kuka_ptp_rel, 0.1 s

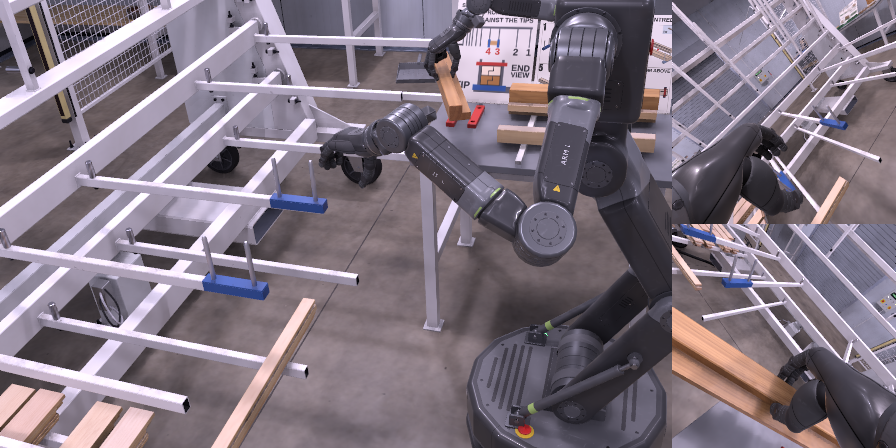R joints 1 61 3 102 70 -64 -13, 422 -427 255, -1 0 -100, 93 36 -1, 28, tips 15 25 124, 24 67 126, 6 68 125, -10 42 56, -22 42 51. L joints 1 48 12 123 63 -63 -7, 433 312 350, 31 -14 -94, -84 42 -34, 60, tips 15 -9 124, 21 -84 125, 4 -84 125, -12 -85 122, -27 -87 109. Torso joints 390. Base. Camera -72 1521 1076, 35 -76 -54, -93 -35 -10

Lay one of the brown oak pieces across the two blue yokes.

R: PTP_REL {A1 3.88, A2 -2.35, A3 -3.43, A4 1.49, A5 -6.68, A6 -3.27, A7 8.41}
R: GRIP(13.4)
